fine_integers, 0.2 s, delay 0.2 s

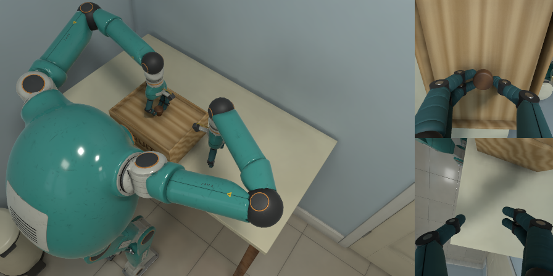R 313 -295 192, 1 0 -100, 94 33 1, 65, tips 0 -42 145, 12 41 146, -12 41 146. L 365 10 147, 0 -1 -100, -100 2 0, 25, tips 0 22 145, 12 -21 146, -12 -20 146. Base. Camera -207 -582 1135, 48 30 -82, 60 -80 6
31265,-29533,19221,18183,25557,57,6542,0,-4187,14542,1151,4071,14640,-1152,4057,14636,36491,991,14703,21986,-22356,157,2522,0,2174,14512,1151,-2113,14642,-1152,-2003,14620,0,0,0

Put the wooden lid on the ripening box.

31254,-29531,19226,18182,25556,56,6568,0,-4212,14542,1151,4107,14642,-1152,4094,14638,36480,994,14335,21980,-22357,163,1077,0,976,14113,1151,-1007,14233,-1152,-1002,14291,0,0,0
